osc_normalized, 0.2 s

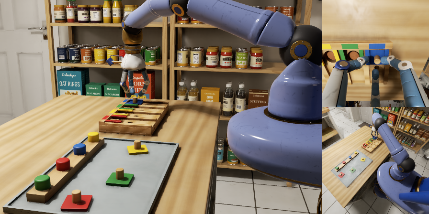R 583 -332 75, -1 -1 -100, -51 -86 1, 32, tips 0 -26 147, 20 11 147, -20 12 146. Base. Camera 227 916 384, 19 -94 -27, -98 -20 0

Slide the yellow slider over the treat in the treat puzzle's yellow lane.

[-0.060, 0.220, 0.091, 0.001, -0.002, 0.061, 0.48, 0.000, 0.000, 0.000, 0.000, 0.000, 0.000, 0.000, 0.000, 0.000, 0.000, 0.000, 0.000]
